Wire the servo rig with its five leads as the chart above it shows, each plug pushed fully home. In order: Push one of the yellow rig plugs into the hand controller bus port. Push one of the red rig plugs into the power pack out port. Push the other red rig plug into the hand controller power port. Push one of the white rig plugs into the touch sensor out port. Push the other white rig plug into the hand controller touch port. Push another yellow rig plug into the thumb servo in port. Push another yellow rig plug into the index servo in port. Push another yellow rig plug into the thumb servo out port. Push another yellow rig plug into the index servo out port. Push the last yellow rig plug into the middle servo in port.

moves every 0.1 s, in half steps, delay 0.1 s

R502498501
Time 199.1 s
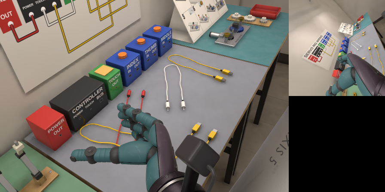C540 R477572316410507542543516589096t515488623i521606624m504606625r487607622l472604602e552495297

hold
Ri501500500r500489501l500498501
Ri502500500m501500500r500458494l502476507
Rm502500500r502437467l506446496
Rm502500500r503452448l507440467
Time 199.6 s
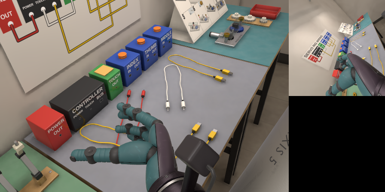C540 R477572316410507542543515589096t515488623i523605624m505606625r488560612l475574609e552495297

Ri501500500l505464455
Rl501491467
Rl500501486
Rr500500498l500501496
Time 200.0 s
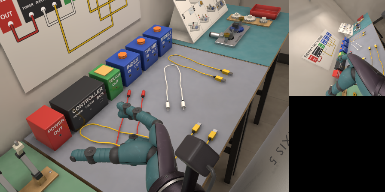C540 R477572316410507542543515589096t515488623i524605624m506606625r490540570l479538563e552495297

Rr500500496l500501497 B503504500
Rr500500498 B511513500
Rr500500498 B522525500
B531535500
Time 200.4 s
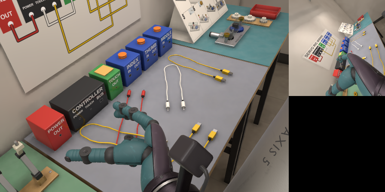C540 R471571315410507542543516589096t515488623i524605624m506606625r490540567l478539560e546495295

B536542500
B537543500
B534539500
B527531500
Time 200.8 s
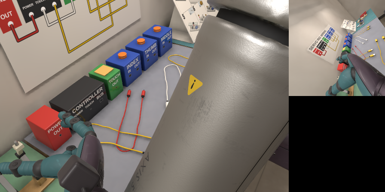C540 R447572311410507542543515589096t515488623i524605624m506606625r490540567l478539560e523495292

B517519500
hold
hold
hold
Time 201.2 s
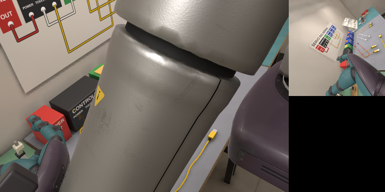C540 R441572311410507542543516589096t515488623i524605624m506606625r490540567l478539560e517495291

hold
hold
hold
hold
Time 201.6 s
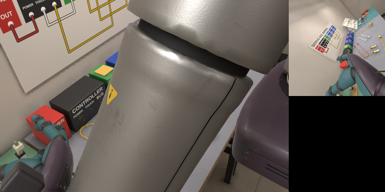C540 R441572311410507542543515589096t515488623i524605624m506606625r490540567l478539560e517495291

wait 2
R499502506497500501500
R494506515494500503500
R485512531484500507500
R478520547477500512500
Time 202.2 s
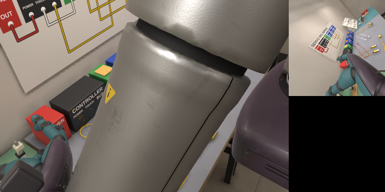C540 R441572312410507542543517589096t515488623i524605624m506606625r490540567l478539560e517495292

R472528567466502515500
R468536583458504518500e473488553
R466544598449506522500e467484567
R470554611440510526500e466482577
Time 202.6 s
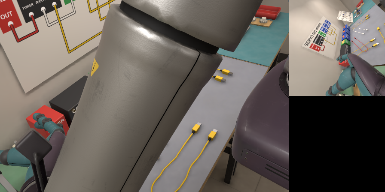C540 R436577321410507542542536584096t515488623i524605624m506606625r490540567l478539560e513493299

R475562623432514528500e468480585
R484568631423520531500e473476593
R497572636416526531500e479474603
R513576638410532530500e485472609
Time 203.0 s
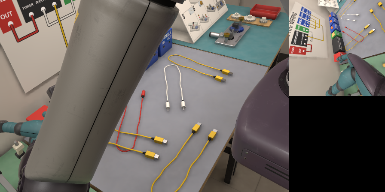C540 R432587340412508546539569562096t515488623i524605624m506606625r490540567l478539560e509490312

R529578633405540532500e493472615
R546580622399546529500e501472617
R563576608396554527500e510472618
R579572592393560523500e519470618
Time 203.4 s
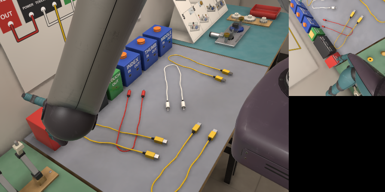C540 R436599361420520557532594512096t515488623i524605624m506606625r490540567l478539560e508486330

R593564575393564520500
R604554556393568516500
R610542536394570510500
R614528518396570506500e547476593
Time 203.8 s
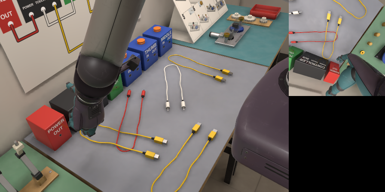C540 R450610373438546563515586452096t515488623i524605624m506606625r490540567l478539560e513481347

R614516502399568501500e549478580
R610502488403566497500e550480571
R604492478410562493500e550482562
R596480471415556492500e550484553
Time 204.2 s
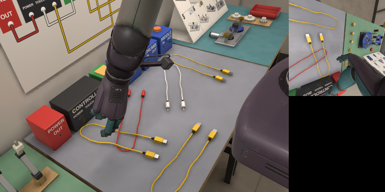C540 R468614373458576549489549414096t515488623i524605624m506606625r490540567l478539560e521478359

R587474466423550489500e547486547
R576468467432544490500e543488538
R563468469441536490500e535490531
R551470474452528492500e530492524
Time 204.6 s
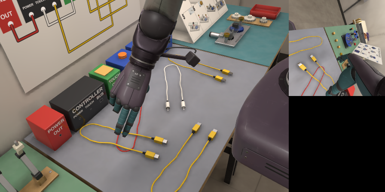C540 R481611367472593524466514407096t515488623i524605624m506606625r490540567l478539560e528475365

R537476479464522494500e523494517
R527482485475514495500
hold
hold
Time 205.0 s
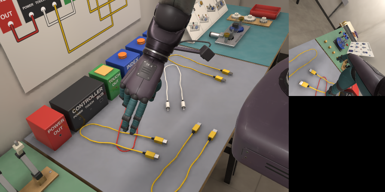C540 R487608363477597509456497410096t515488623i524605624m506606625r490540567l478539560e531475367

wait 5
R504498500
hold
hold
R504510500499500497500t500509501i500487501m500491500
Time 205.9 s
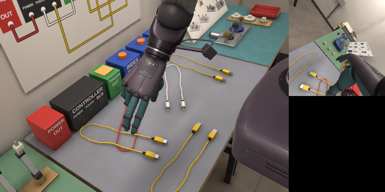C540 R487607363477597507455496411096t515488623i524605624m506606625r490540567l478539560e531475367

R503522502498500492500t500512501i500485501m500488500
R502546501495500484500t500514501i500488500m500488500
R499568502492502477500t500512500i500489500m500488500
R499590502491502472500t500512500i500488500m500488500
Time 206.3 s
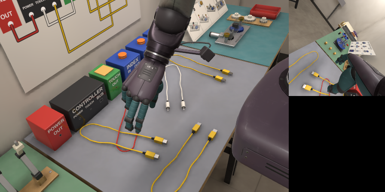C540 R488613363484599505455497411071t515504625i524588625m506591625r490540567l478539560e526479370

R499604502490500469500t500512500i500488500m500488500
R500604500493500471500t500511500i500488500m500488500
R500592500495500476500t500510500i500488500m500488500
R503568499497500485500t500509500i500495500m500488500
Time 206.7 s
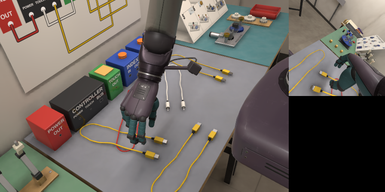C540 R488628363499600500454500411040t515518624i524571626m506575625r490540567l478539560e513491375

R503546499t500509500i500496500m500495500
R503526499t500503500m500496500
Ri500499500m500499500
Rt500506499i500496499m500495499r500500499l501500499
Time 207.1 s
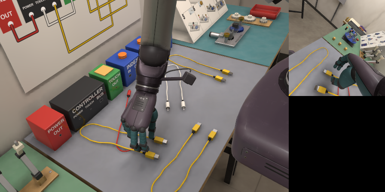C540 R488634363503600499454501411029t515524625i524568626m506568625r490540567l478539560e509497376

Rt500501500i500499500m500499500l501500500
Rt500507499i500496499m500497499r500501499l500500499
Rt500499500i500501500m500501500l500500501
hold
Rr500500501
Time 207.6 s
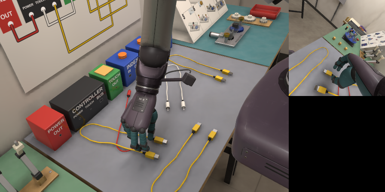C540 R488635363503600499454501411022t515528624i524565625m506566625r490541566l479539559e509497377

hold
R503506499500502500500
R501516498500504500500
R502530497500506500500
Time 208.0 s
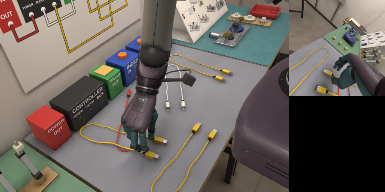C540 R488635362503600499454501411025t515527624i524566625m506566625r490540566l479539560e509498377

R502542497500506500500
R502542497
R502534497500504500500
hold
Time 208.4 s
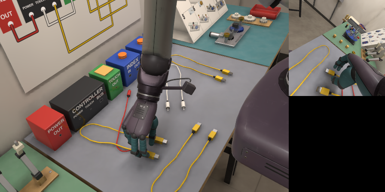C540 R488641362503600499451501413025t515527624i524566625m506566625r490540566l479539560e507503380

R503510499
hold
hold
hold
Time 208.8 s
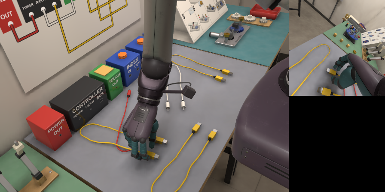C540 R488643362503600499451501413025t515527624i524566625m506566625r490540566l479539560e506504381

hold
R503500499
R503504499
R503506499
R500508500
R500506500
R500506500
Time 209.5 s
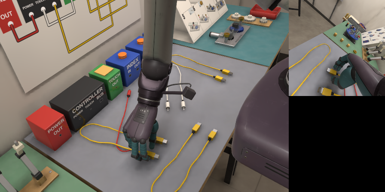C540 R488644362503600499451501413025t515527624i524566625m506566625r490540566l479539560e506505381

R503506499499500502500
R503508499
R503508499
R502508501
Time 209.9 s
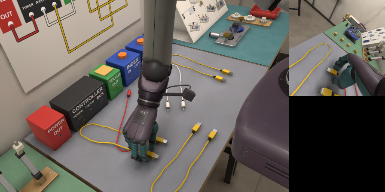C540 R487645362503600499451500413025t515527624i524566625m506566625r490540566l479539560e505507382

R502508501
R502498501
hold
Rm500501501
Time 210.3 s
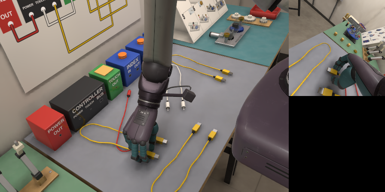C540 R487645362502600499451500413025t515527624i524566625m506566625r490540566l479539560e505507382

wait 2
R503500499
Rt500504500i500496500m500495500
hold
Rt500504500i500496500m500495500
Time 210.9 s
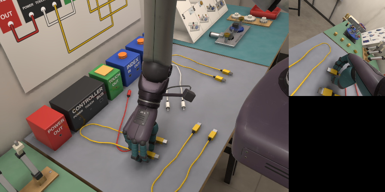C540 R487645362502600499451500413019t515529624i524563625m506563625r490540566l479539560e505507382

Rt500504500i500496500m500495500
Ri500496500m500495500
Rt500504500i500496500m500495500
Rt500499500i500495500m500498500
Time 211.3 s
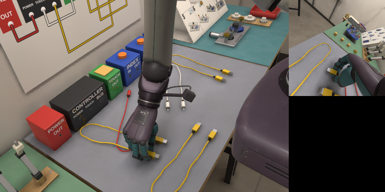C540 R487645362502600499451500413012t515532624i524559625m506558625r490540566l479539560e505506382

Rt500501500i499500500
Rt500508498i499498499m500497499r500500499l500500499
Rt501515496i499496498m500495498r500500497l500500497
Rt502518494i499493497m500492496l501500497
